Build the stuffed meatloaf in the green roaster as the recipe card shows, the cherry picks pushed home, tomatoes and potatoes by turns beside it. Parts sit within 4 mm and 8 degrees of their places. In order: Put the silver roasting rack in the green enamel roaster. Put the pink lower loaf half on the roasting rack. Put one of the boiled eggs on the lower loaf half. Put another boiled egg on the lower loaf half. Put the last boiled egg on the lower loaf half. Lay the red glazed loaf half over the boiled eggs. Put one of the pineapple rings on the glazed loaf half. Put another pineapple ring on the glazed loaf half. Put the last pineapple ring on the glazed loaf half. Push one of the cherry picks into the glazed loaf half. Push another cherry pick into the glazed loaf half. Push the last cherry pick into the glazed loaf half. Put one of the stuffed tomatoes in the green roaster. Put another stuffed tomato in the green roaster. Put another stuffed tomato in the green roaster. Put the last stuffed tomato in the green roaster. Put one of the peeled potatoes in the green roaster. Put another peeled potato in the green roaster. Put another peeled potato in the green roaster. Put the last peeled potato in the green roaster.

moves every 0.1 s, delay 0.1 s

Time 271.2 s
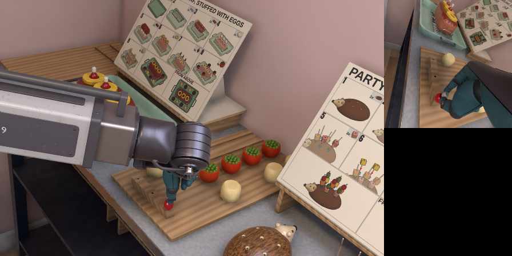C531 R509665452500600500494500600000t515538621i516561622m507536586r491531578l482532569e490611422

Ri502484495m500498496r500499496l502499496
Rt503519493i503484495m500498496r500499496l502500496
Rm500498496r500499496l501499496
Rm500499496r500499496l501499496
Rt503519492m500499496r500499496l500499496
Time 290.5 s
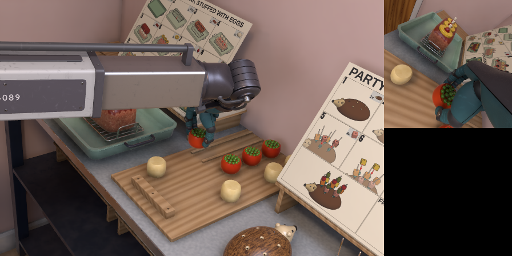C531 R522655500505600503446500584044t516518621i524577623m506576623r492529564l483531556e516604466

R475497538500489501500
R476498538501490501500
R476499538501490500500
R476500538501490500500
R476500538500491501500
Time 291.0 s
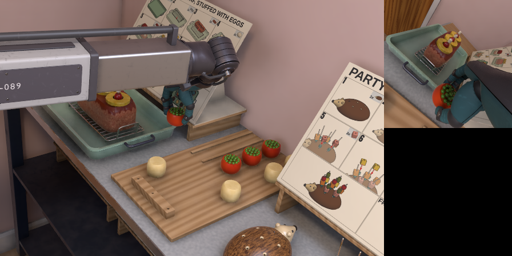C531 R508654520504600503431501572044t516518621i524577623m506576623r492529564l483531556e507602485

R475500538500492501500
R475499538501494500500
R475499538501495500500
R476501537501495500500
R477502537500495501500
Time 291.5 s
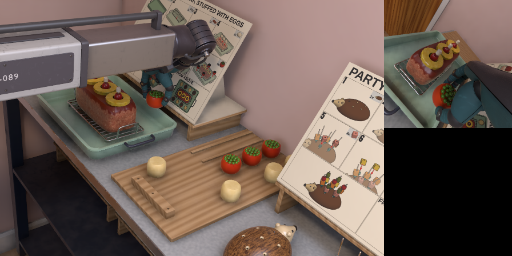C531 R493654540504600504422501563044t516518621i524577623m506576623r492529564l483531556e498602505

R477502537500496501500
R477502537501496500500
R477502535501496500500
R478502532501496500500
R481506528501497500500
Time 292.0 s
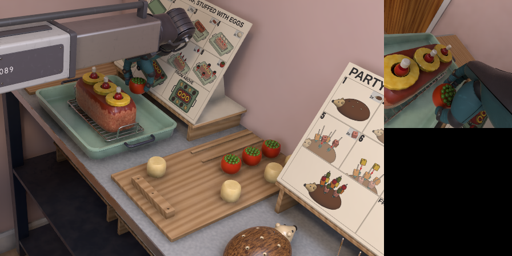C531 R480655559503600504417500556044t516518621i524577623m506576623r492529564l483531556e488604524

R484511524501497501500
R489516518
R493520512500499500500
R496520507
R498518503
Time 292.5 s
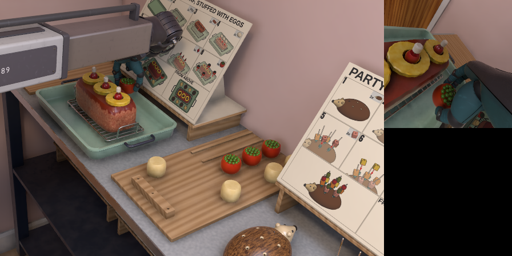C531 R472663570503600504415500553044t516518621i524577623m506576623r492529564l483531556e482610536

R500515501
R500511501
R500508500
R501506500
R501503499t501517496r500500498
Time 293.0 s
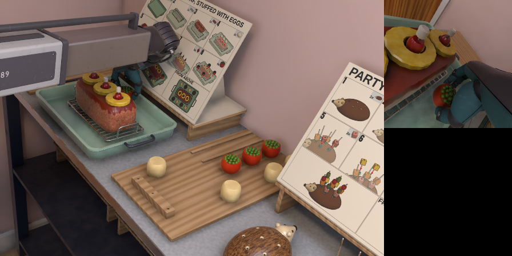C531 R471670571503600504415500553044t516518621i524577623m506576623r492529564l483531556e481616537

hold
hold
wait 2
R501503500
R501506499
R501506499
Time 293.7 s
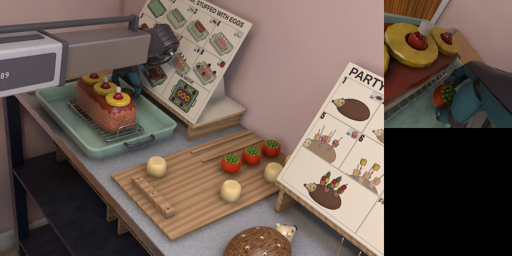C531 R472672571503600504415500553044t516518621i524577623m506576623r492529564l483531556e481618537

R501505499
R500505499
R500504499
R500503499
R501502499
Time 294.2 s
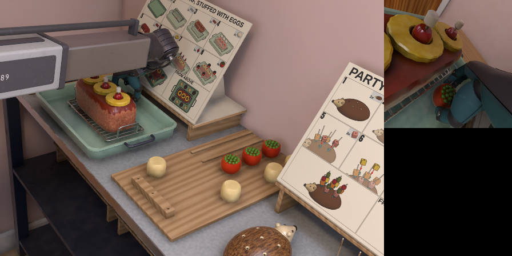C531 R471675570503600504415500553044t516518621i524577623m506576623r492529564l483531556e481620537

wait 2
Rt501509499i499497500m500494499r500500499
Rt500499500i500499500m500499500r500500499
Ri500501500m500501500r499500500
Rr499500500
Rt500499500i500501500m500501500r500500499
Ri500501500m500501500r501500500
Rt500495500i500505500m500505500l500500501
R500500500m500506500r499501507l500500502
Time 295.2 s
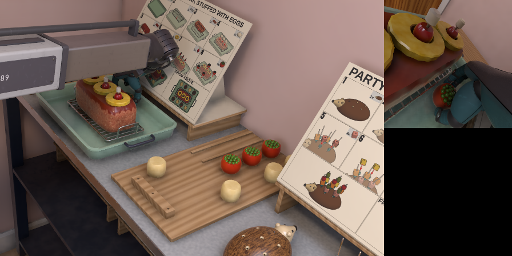C531 R472675570503600504415500553048t516516622i524579623m506578623r492529564l483531556e481621537

Rr499500506l500500508
Rt499499500m500502500r499501509l500500510
Rr500501504l500500507
Rr500501503l500500505
Rr500501503l500500504
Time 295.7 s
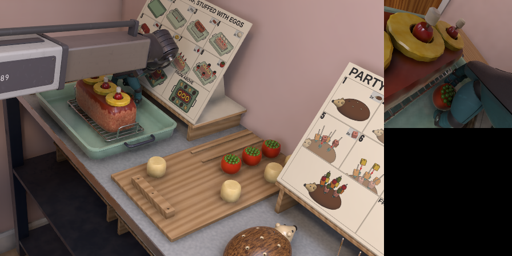C531 R471675570503600504415500553058t515511622i524584623m506584623r492530573l483531565e481621537

Rr499501503l500501502
Rr499501502l500501502
R501499499
R502497499l500501502
R502493499
R501491499
R501488499
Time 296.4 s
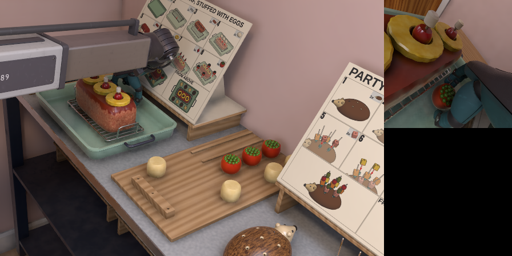C531 R472674570503600504415500553058t515511622i524584623m506584623r491532578l482532570e481620537

R502486500
R502483500
R501481500
R501479500
R501480500
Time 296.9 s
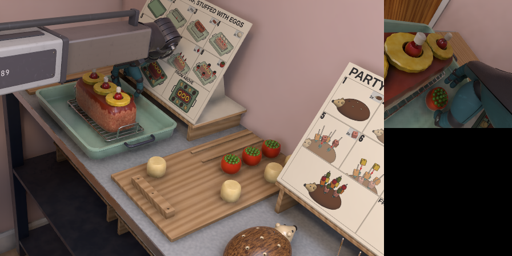C531 R472667570503600504415500553058t515511622i524584623m506584623r491532578l482532570e481613537

R500485500
hold
hold
R501500499
hold
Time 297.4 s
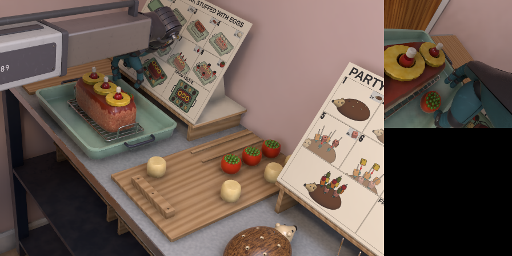C531 R472660571503600504415500553058t515511622i524584623m506584623r491532578l482532570e481608537

hold
R504495492500501500500t500498500i500502500m500502500
R508490484500502500500t500497500i500503500
R512487476500502500500m500502500
R517486470500503500500
R523488465500506500500
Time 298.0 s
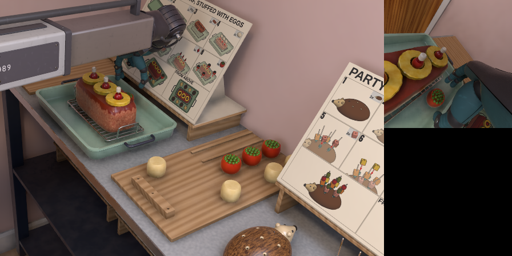C531 R476656563503600504417500555063t515508622i524587623m506586623r491532578l482532570e483605531

R527491461500508500500
R529495459500508500500
R530498459500508500500
R531500459500509500500
R532499458499509500500
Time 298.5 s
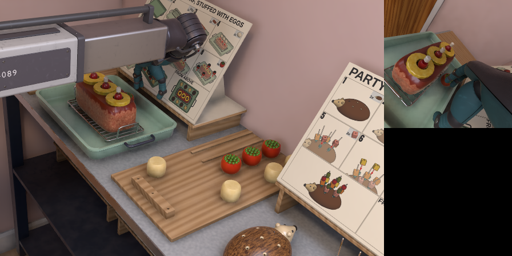C531 R491652543504600505425500567063t515508622i524587623m506586623r491532578l482532570e493601510

R533499457499509500500
R533499457499509500500
R534499459500509500500
R535499461500509500500
R537500463499509500500
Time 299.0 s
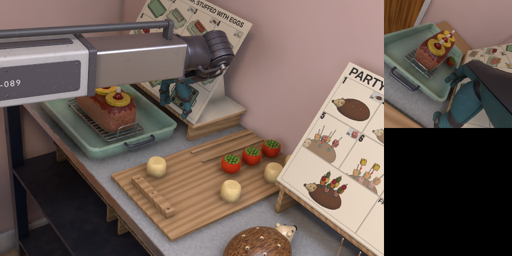C531 R509652521504600504438499578063t515508622i524587623m506586623r491532578l482532570e505601489

R537501466499509500500
R538503471499508500500
R538504474500508499500
R538504478500508499500
R535504481500508500500
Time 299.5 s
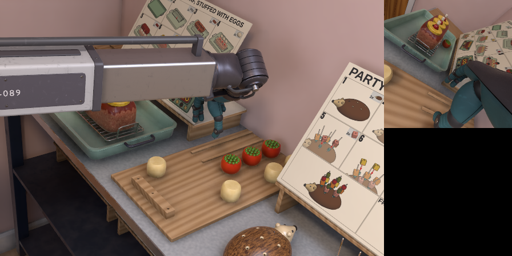C531 R530653506504600503451499587063t515508622i524587623m506586623r491532578l482532570e520602473

R532506484499507500500
R528510486499507499500
R521517490
R513522493500502500500
R506523496
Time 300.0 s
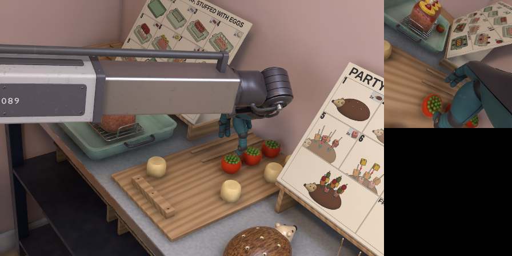C531 R544659499504600502461500592063t515508622i524587623m506586623r491532578l482532570e532606466

R503522498
R501520499
R501517500
R501513500
R500511500
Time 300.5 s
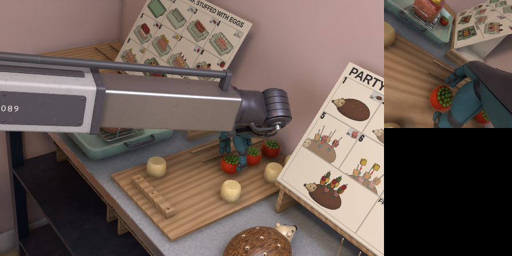C531 R545670498504600502461500592063t515508622i524587623m506586623r491532578l482532570e534616465

R500509500
R500506500
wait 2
R501500500
hold
Ri499497500m500498500
R501500501t500503500m500497500
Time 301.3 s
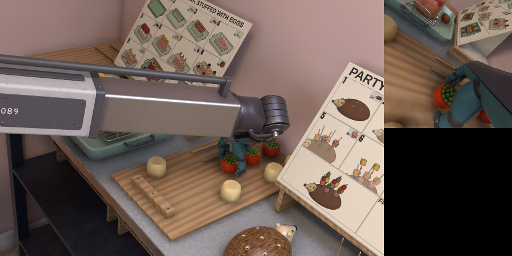C531 R545673498504600502461500592063t515508622i524587623m506586623r491532578l482532570e534619465

R502500501t500504500i500496500
Rt500499500i500499500m500499500
Rt500501500
R501499500t500505500i500497500m500497499r500499499
Rt500499500i500501500m500499500
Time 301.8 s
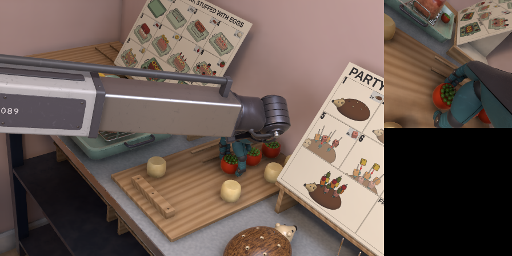C531 R546673499504600502461500592059t515510622i524583623m506584623r491532578l482532570e535619465

Rt500500501i500500501
Rt500499500i500502500m500501500
Rt500503500i500496500m500497500
Rt500505500i500494499m500495500
Ri500494499
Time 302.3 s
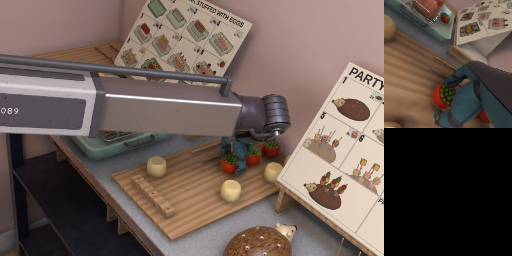C531 R546673499504600502461500592053t515513622i524581624m506581623r491531578l482532570e535619465

Rt500503500i500500499m500496500
Rt500502500i500500501m500497500
Rt500504499i500497500
Rt501510498i499492500m500495499r500499496l501500497
Rt501516497i499490499m500492498l502499496
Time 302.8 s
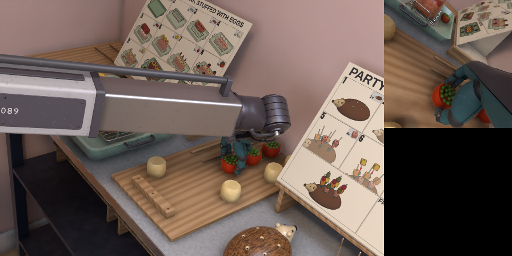C531 R546673499504600502461500592046t515516622i524578623m506577623r491531578l482532570e535619465

Rr500499496
Rt501518496i499488499m500490498r500499496l502499496
Rr500499496l501499496
Rt501517496i499489498r500499496l501499496
Rt501514498i499491499m499493499r500499496l501500496
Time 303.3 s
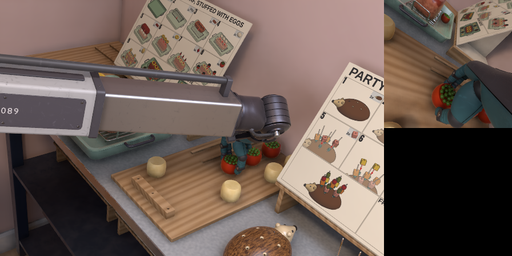C531 R546673499504600502461500592044t515517622i524576623m507575623r491530573l484530563e535619465

Rt501509498i500494499m500496499r500499496
R500498500t501510498m500496499r500499496l500500498
R500497500r500500496l500500498
R501495500t501512498m500495499r500500496l500501499
R501494500t502514498i499493500m500494499l500501499
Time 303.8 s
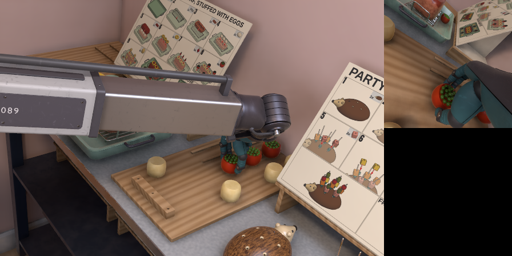C531 R546672499504600502461500592045t515516622i524576623m506575623r492528568l483530558e535619465

R500493500t502515497r500500497
R500492500i499492499
R500491499t501511498i499493499m499495498r500501497
R500493499t501508499i499495499m499496499
Rt501507499r500501499l501500502
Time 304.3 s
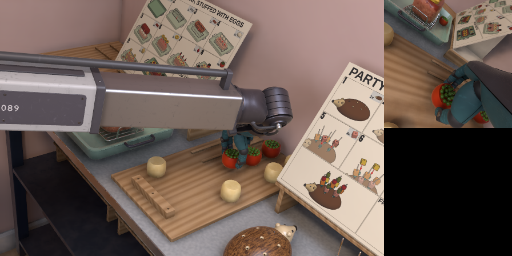C531 R546668499504600502461500592044t515516622i524576623m506575623r492529565l483531556e535615465

R501499500t501511499i499494500m500495499
Rt501515497i499492499m500493498
Rt501517497i499491499r500500498l500500501
R499496500t501514497
R496490501500499500500t501513498i500492500m500494499
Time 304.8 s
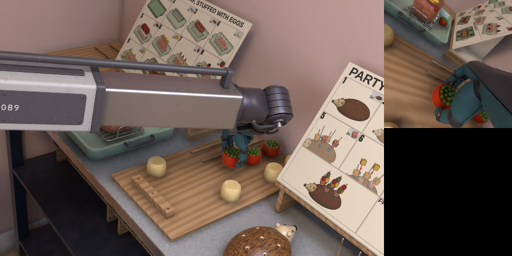C531 R546667499504600502461500592044t515516622i523576623m506574623r492529565l483531557e535614465

R491482502500497500500l501500500
R486476503500496500500i499493499
R478476506500493500500t500510498i499494499m500496499
R470480511500488500500t500508499i499495499m500497499l501500501
R464487516500485500500t500506499i500496500m500498499r499500500l501500503
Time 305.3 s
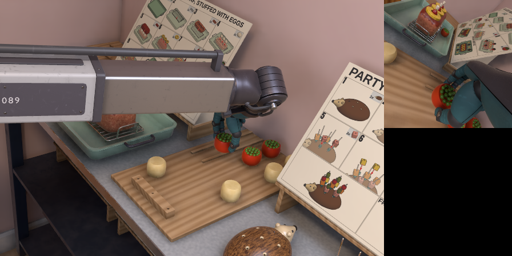C531 R538657500505600502453500588044t515516622i524576623m506575623r492529564l483531557e530606467

R461492520500484500500t501509499i500495500m500496499
R461494523500484501500t501512498i499493500m500495499l500500502
R463495526500484501500i499493499r500500498l501500500
R466498530500486501500t501509499i499494499m500496499
R468501533500488501500t501507499i499496499m500497499l501500501
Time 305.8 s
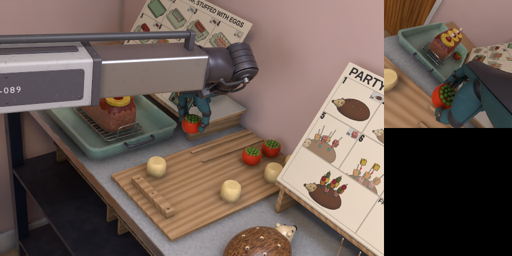C531 R517653512504600503430501571044t515516622i524576623m506575623r492529565l483531558e516602479

R471502535500490501500r500501500l500500502
R474502535501491501500t501512498i499494500m500495499
R477503535501492501500t501517496i499491499m500493498r500500498l501500501
R479503534500493500500t501518496i499490499m500492498l501500500
R481505531500493500500t501516497i500491499m500493498l501500499
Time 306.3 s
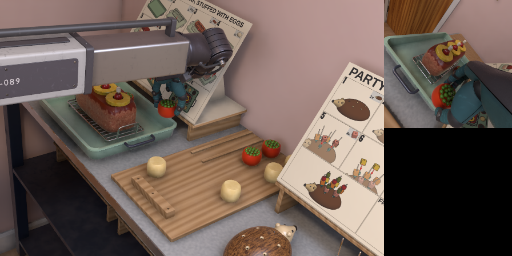C531 R503654528503600504419500559044t515516622i523576623m506575623r492529566l483531558e506603498

R484510526501493500500t501514497
R488515520501494501500t501513498i499492500m500494499
R493520513t501512498i499493499r499500498
R497522507m500495499
R499520502t500509499i499494499m500496499
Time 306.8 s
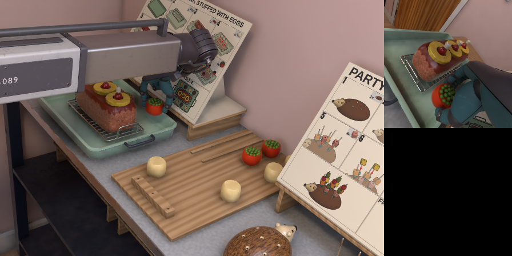C531 R494662541502600504413500550044t515516622i524576623m506575623r492529564l483531557e500609512

R500517500t500507499i499495500r500500499l501500501
R501514499t501512498i499494500m500495499
R501511500t501514498i499493500m500494499
R501508500t501512498m500495499
R501504499t501509499i500494499m500496499
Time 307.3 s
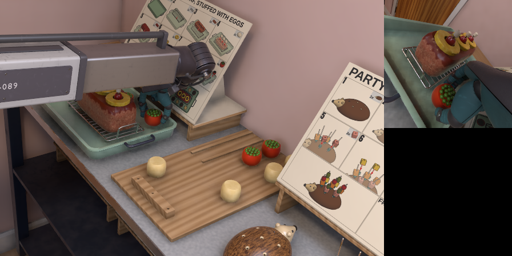C531 R494670542502600505413500550044t515516622i523576623m506575623r492529564l483530557e500616512

R501501499t500506499i500495499m500497499l500500502
Rt500505499i500497499m500498499r499501501l501500503
Rr499501503l501501505
Rt501511498i499495500m500496499l501501504
R501501499t501517497i499491499m500493498r500500499l501500501
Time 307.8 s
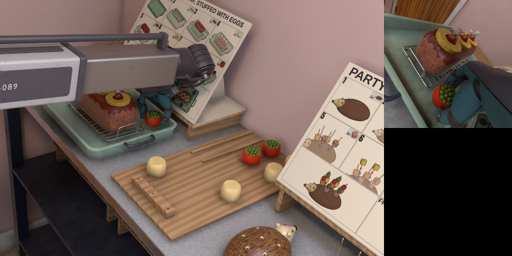C531 R494671542502600505413500550045t515515622i524576623m506575623r492530567l483531560e500618512

R502504500t502520496i499489499m500491498r500500496l501500499
R502505500t502519496l501500498
R502505499t502517497i499490499m500492498r500499496
R502505499t502516497i499491499m500493498l500500499
R501504499t501514497i499492499
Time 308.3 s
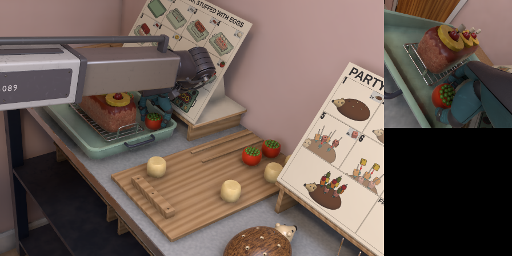C531 R494673542502600505413500550044t515516622i524576623m506574622r492529565l483531558e501619512

R501503499t501512498i499493499m500495499
R501502499t501511498i499494499l501500500
R501502500
Rt501513498i499493500
Rt502515497i499492499m500494498
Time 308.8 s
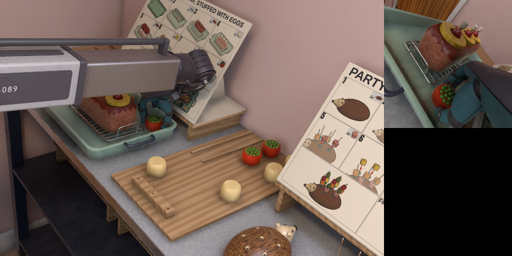C531 R495675542502600505413500550044t515516622i524576623m506575623r492529564l483531557e501621512

Rt502516497i499491499m500493498
Rt501514497i499492499
Rt501507499i499496500m500497499
Rt499500500i500500501m500501500r500500501l500500501
Rt500499500i500501500r500500501l500500501
Rm500501500r500500499l501500500
Rt500499500i500501499m500501500r500500499l500500499
Rt500499500i500501500m500501500
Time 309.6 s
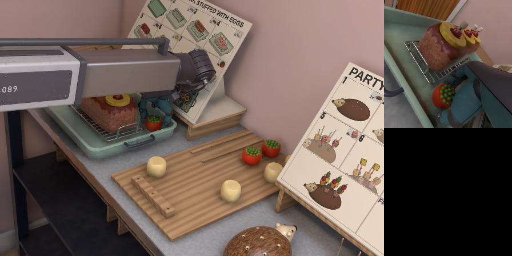C531 R495675542502600505413500550047t515515622i524577623m506576622r492529565l482531557e501621512

Rt500495500i500505500m500505500r500500501l500500501
Rt500495500i500507500m500507500r499501507l500500502
Rt500497500i500505500r499501506l500501508
Rt500501500r499502509
Rr500502508l500501507
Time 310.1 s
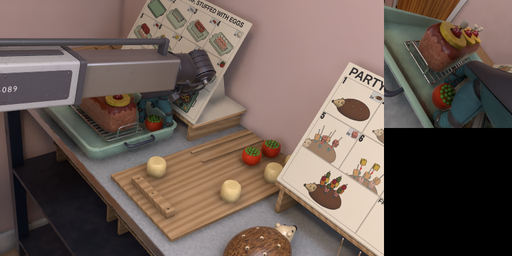C531 R495675542502600505413500550059t515509622i524584623m507583623r492529569l482531560e501621512

Rt500501500r500500505l500502504
Rr500501503l500501506
hold
hold
R501497499
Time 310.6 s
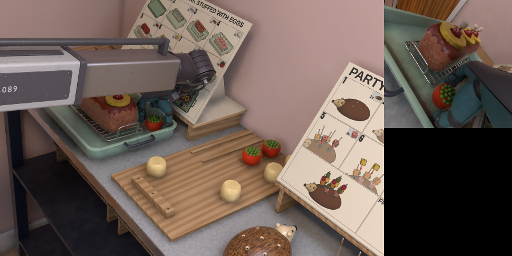C531 R495675542502600505413500550058t515511622i524584623m507583622r492531577l482532569e501621512

R501494499
R501492499
R502490499
R502487499
R501484499
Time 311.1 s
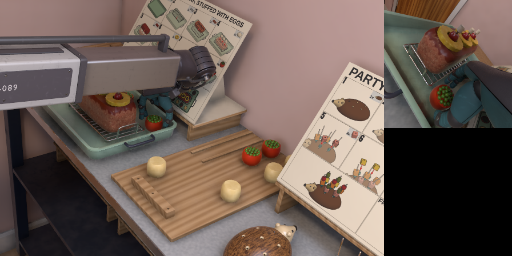C531 R495672541502600505413500550058t515511622i524584623m507583622r492532578l482532570e501618512

R500482499
R500480499
R501481500
R501483500
R501490500
